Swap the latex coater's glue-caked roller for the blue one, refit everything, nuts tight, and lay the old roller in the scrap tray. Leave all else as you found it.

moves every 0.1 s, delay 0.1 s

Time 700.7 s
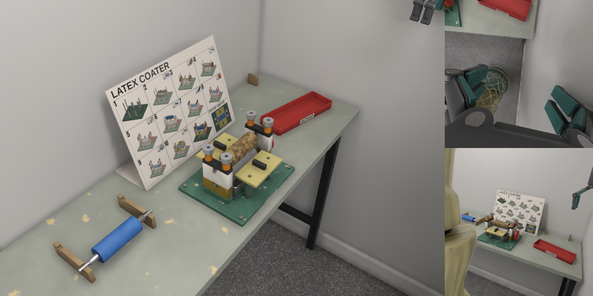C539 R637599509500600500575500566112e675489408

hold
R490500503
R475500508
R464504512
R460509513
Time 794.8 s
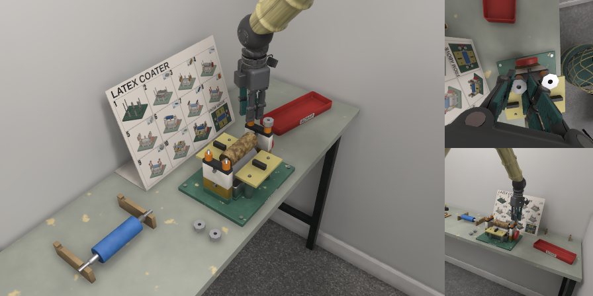C539 R517653476500600501552501415024e576512411

R501501500498444499500
R501501500499444499500e535507539
R501501500499443500500
R501501500499443499500
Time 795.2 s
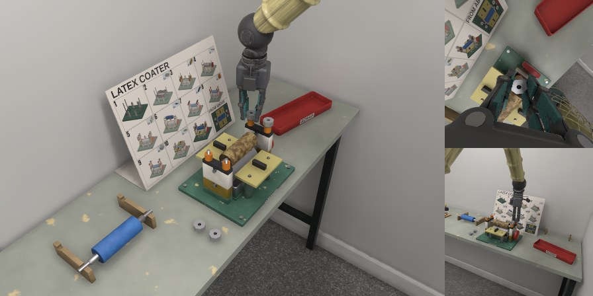C539 R517653476500600501596500473024e591513426

R501501500499443499500
R501501500499444499500e533519538
R501501500499444500500
R501501500499443500500
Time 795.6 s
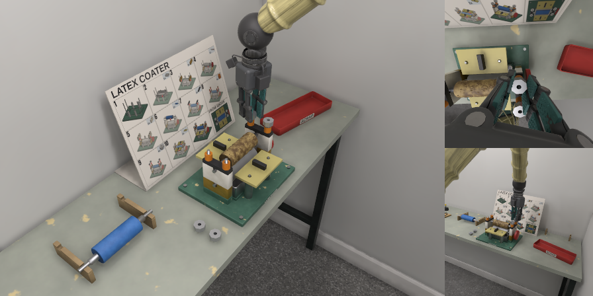C539 R517653476500600501577500563024e604519441

R501501500499443499500e527525533
R501502500499444499500
R501502500499444500500e524528530
R501502500499443500500
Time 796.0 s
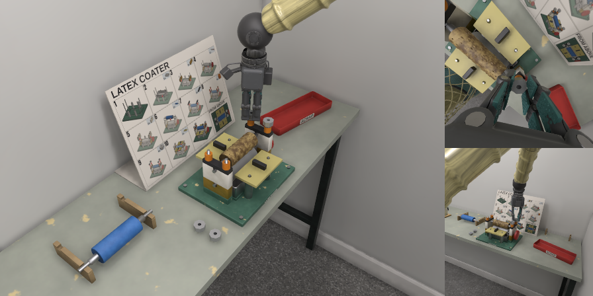C539 R517652476500600500503500600024e616529455

R501502500499443500500e520529526
R501502499499444500500
R501502500499445499500e515528521
R501502500499445499500
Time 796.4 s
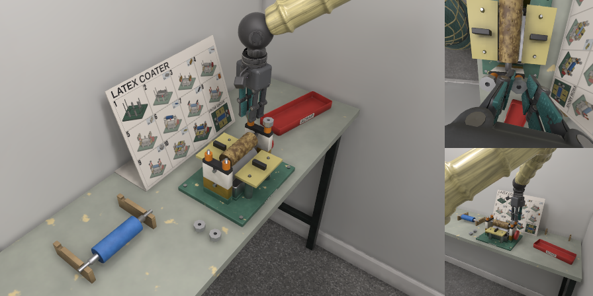C539 R517652477500600500434499575024e624540465

R501502499499446499500e511525516
R501502499500446499500
R501502499500446499500
R501502499499446499500e507521512
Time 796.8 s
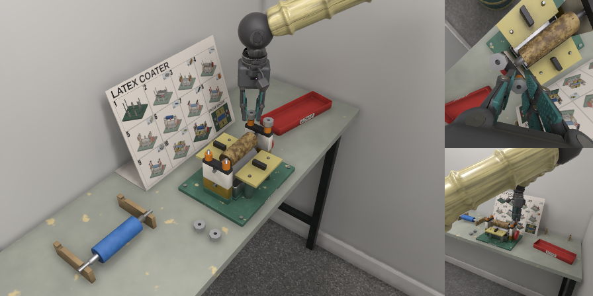C539 R517652477500600500400500493024e629550472

R501502500499446499500
R500502499499446499500e504519510
R500502499500460499500
R500502499500482500500
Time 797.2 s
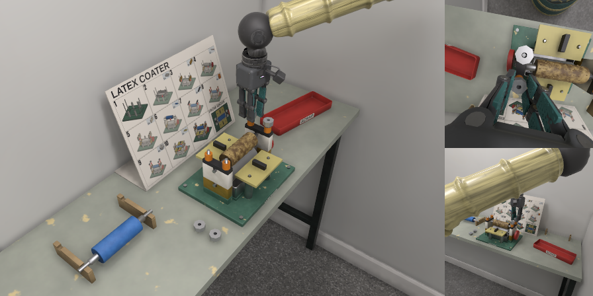C539 R517652477500600500437500423024e632558476

hold
hold
R500502499500502499515
R500502499500507499509
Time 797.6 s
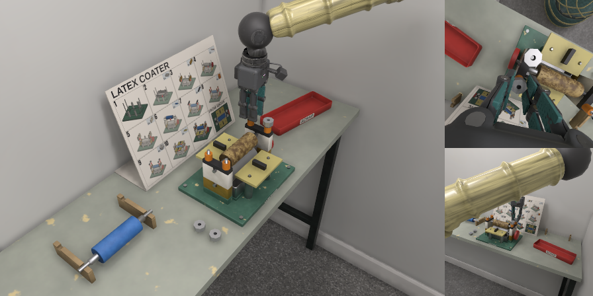C539 R517652477499600500450500413024e633560477

R500502499500525500500
R500500499500543501500e497489494
R500499498500552500500
R500498499500553500500e494483491
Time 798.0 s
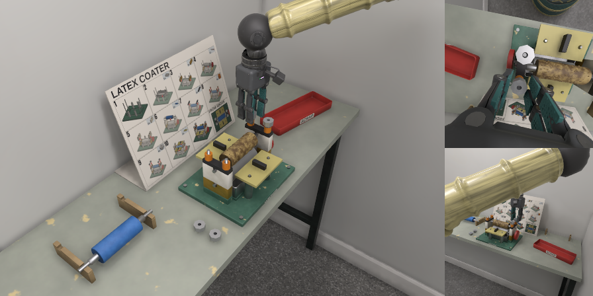C539 R517653477500600500423500436033e632557475

R499499499500553500500
R501500500500554500500e493481489
R501499500501555500500
R501499499500555500500e490478486
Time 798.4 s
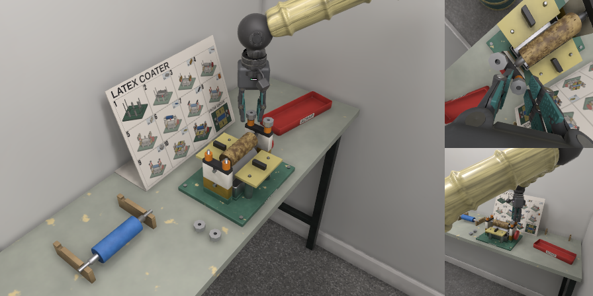C539 R517653477500600500400500501033e628549471

R500498499500555500500
R500499499500556500500e486477482
R500499499500556500500
R500499499500556500500e482475478
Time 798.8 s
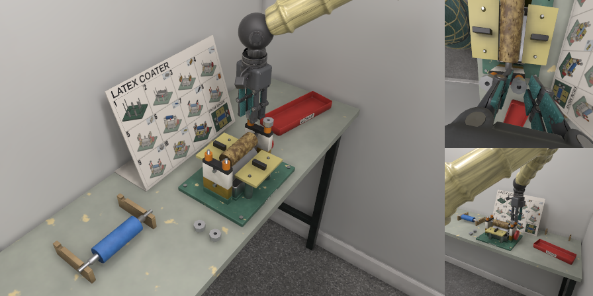C539 R517653477500600500442500581033e623539464

R500498499501556500500
R500499499501556500500e478475473
R500499499500555500500
R500500500500555500500
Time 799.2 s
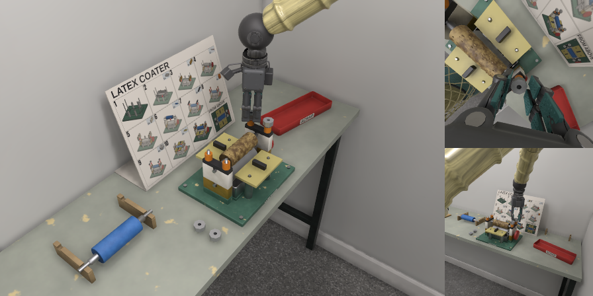C539 R517653476500600500522500598033e615527453

R500499500500556500500e472479469
R499499499500556500500
R500499499500556500500
R499499499500556500500e470486466
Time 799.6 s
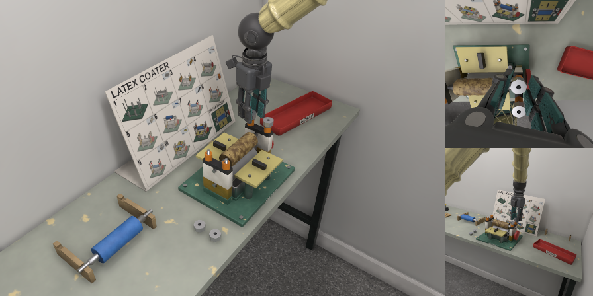C539 R517653476500600500587500549033e603518440

R500499500500555500500
R501499500500555500500e470491467
R500499499501556500500
R499499499501556500500e467496465
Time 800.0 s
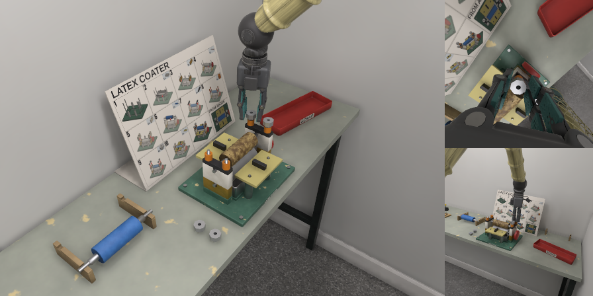C539 R517653477500600499598500478033e590513425

R500499499500555500500
R501500500500555500500
R500500500500539500500
R499499499500516500500
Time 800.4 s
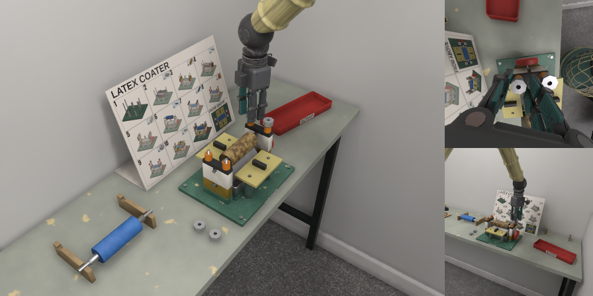C539 R517653477500600500539500408033e575513410

hold
R501500500
hold
hold
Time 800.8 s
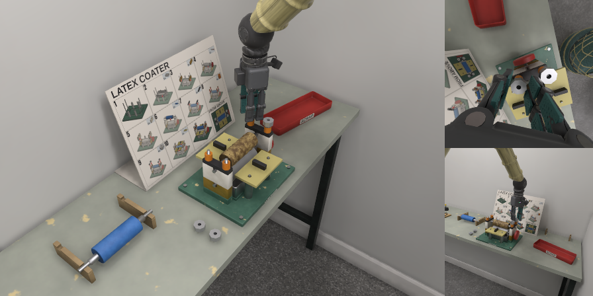C539 R517653476500600500525500403033e573513408

hold
hold
hold
hold
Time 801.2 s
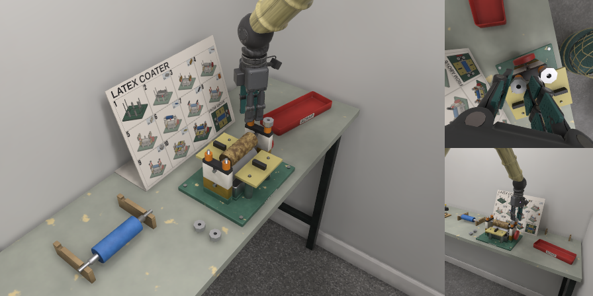C539 R517653476500600500526500403033e573513408

R500500499500499500466
R500500499500494500500
R500500500500475500500e517498517
R500500499500455500500
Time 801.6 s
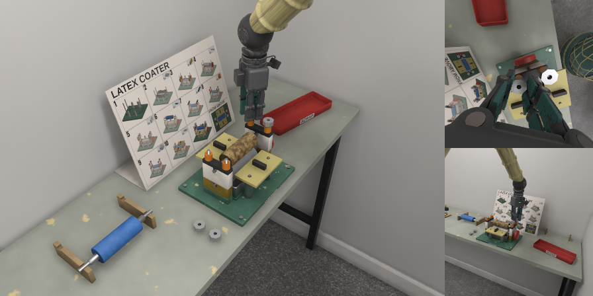C539 R517653476500600500534500406025e573513408

R500500499500445500500
R500500499499443500500e534502536
R499500499499444500500e536505539
R500500499499444500500
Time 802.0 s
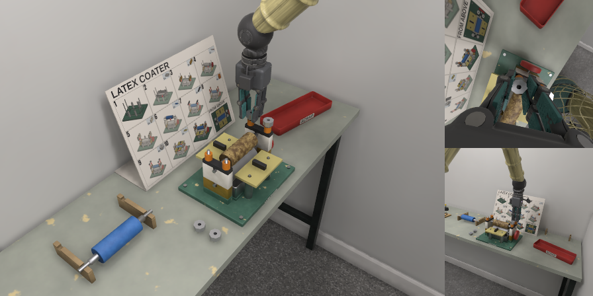C539 R517653476500600501591500459024e585513421

R499500499499444500500
R500500499499444500500e534515539
R500501499499444500500
R500501499499443499500e532521538
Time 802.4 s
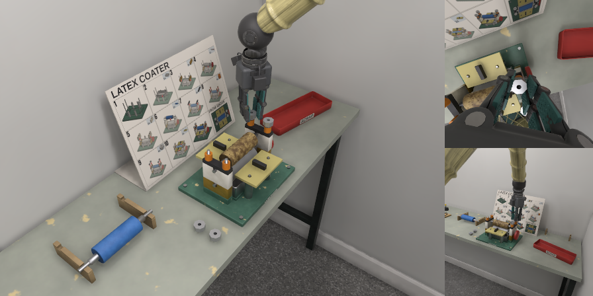C539 R517652476500600501592500540024e599516435

R500501499499443499500
R500501499499444500500
R500501499499444500500e526526533
R500501499499444500500
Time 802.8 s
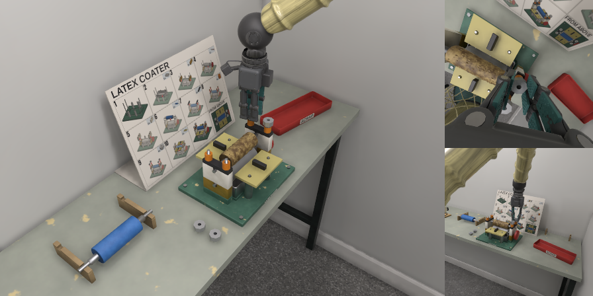C539 R517652476500600501530499595024e612525450

R500501499499444500500e522529529
R500501499499444499500
R500501499499444499500e518529525
R500501499499444500500
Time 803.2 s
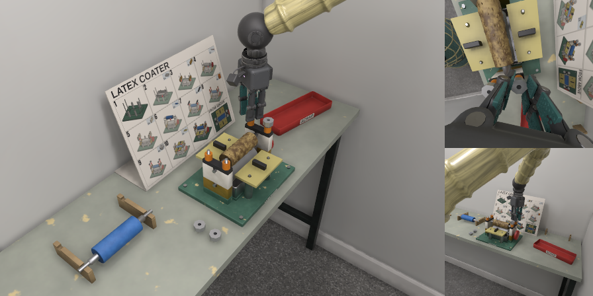C539 R517652476500600501449499586024e621536461

R500501499499444500500e515528521
R500502499499444500500
R500502499499445499500
R500502499499446499500e508523514
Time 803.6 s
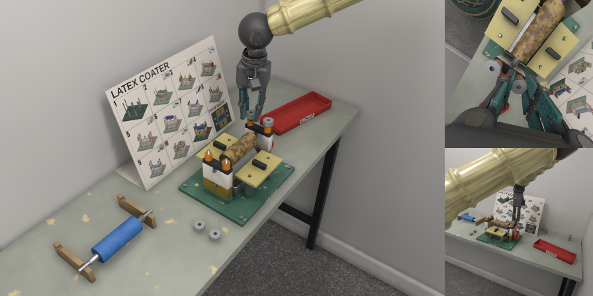C539 R517652477500600501402499520024e628547470

R500502499499446499500
R500502499499446499500e507521511
R499502498499447499500
R499502498499448499500
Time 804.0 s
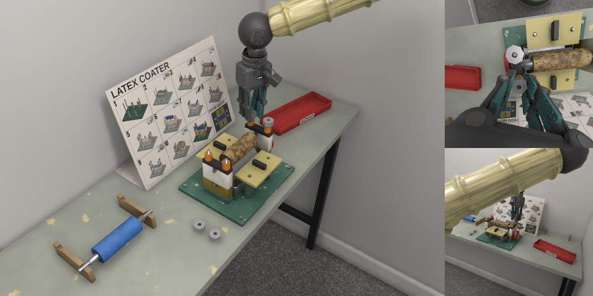C539 R517652477500600500413500452024e631555475

R499502498500462500500e503512506
R499502498500483500500
hold
hold
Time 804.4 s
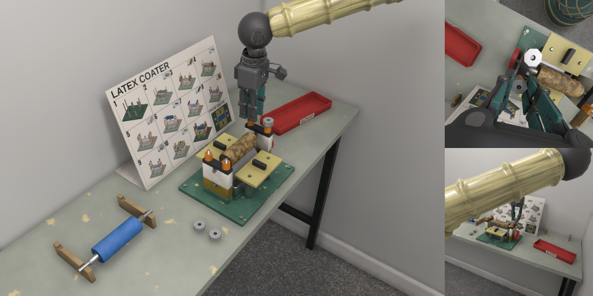C539 R517652477500600500450500413024e633560477

R499502498500502500514
R499502498500507500509
R499501499500525500500
R500499499500544500500e496489495
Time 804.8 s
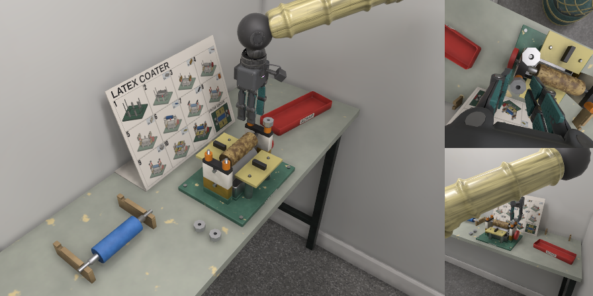C539 R517653476500600500442500418034e632560477

R501499499500553500500
R501500500500554500500
R501499500500554500500e495482490
R500499499500554500500
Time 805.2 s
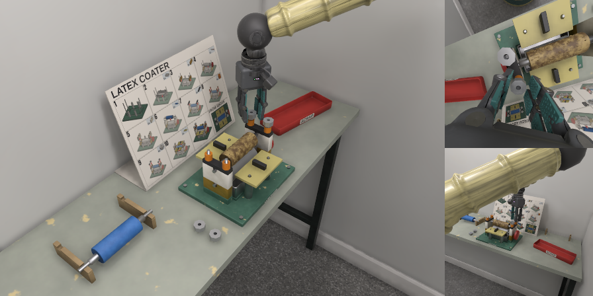C539 R517653477500600500404500472033e630553474

R500499499500554500500e492480487
R500499499501554500500
R500499499501554500500e489477484
R499498499500555500500
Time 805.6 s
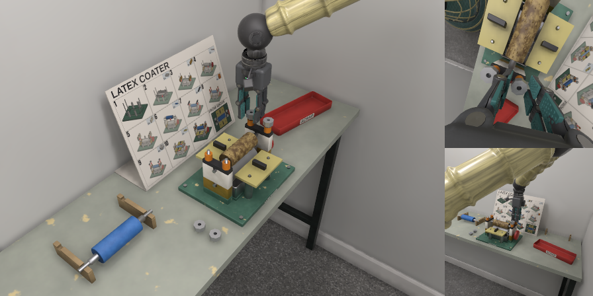C539 R517653476500600500414500551033e626545468

R500499499500556500500e485476481
R500499500501557500500
R500499499501557500500
R500499499500556500500e479475474
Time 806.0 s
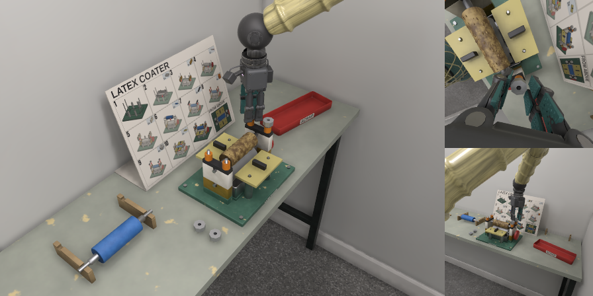C539 R517653477500600500491500600033e620534460

R500499499500556500500
R500499500500557500500e476478472
R500499499500557500500
R500499499500556500500
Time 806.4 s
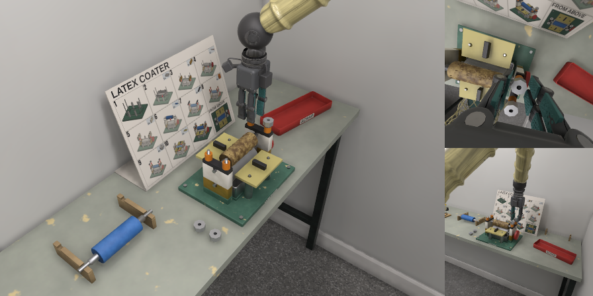C539 R517653476500600500569500572033e610523448

R500499499501556500500e471483466
R500499499501557500500
R500499500500556500500
R500499500500556500500e469490467
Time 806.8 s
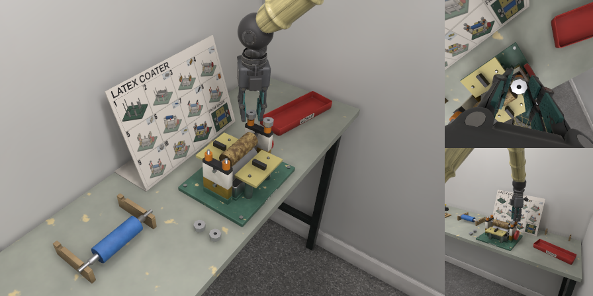C539 R517653476500600500600500495033e597516433

R500499500500542500500
R500500500500519500500
R500500499
hold
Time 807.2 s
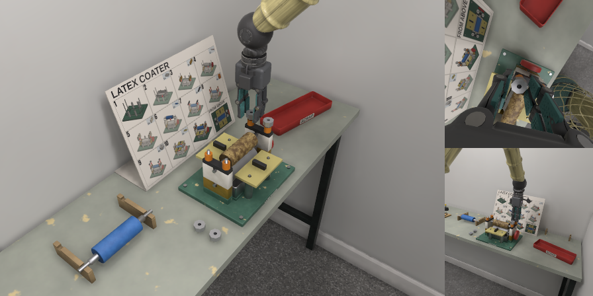C539 R517653476500600500586500449033e587513423

R499499499501499500466
hold
R500499499500497500500
R501500500499482500500
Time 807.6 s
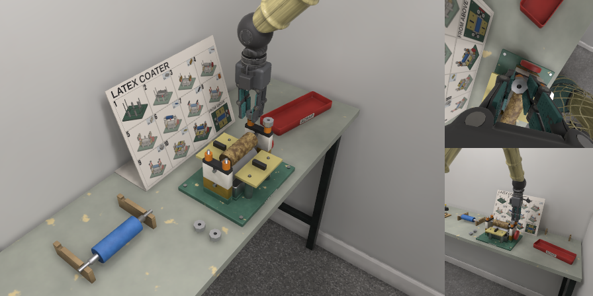C539 R517652476500600500587500450025e587513422

R500500499500461500500
R499500499500447500500e531510534
R499500499499443500500
R499500499499443500500
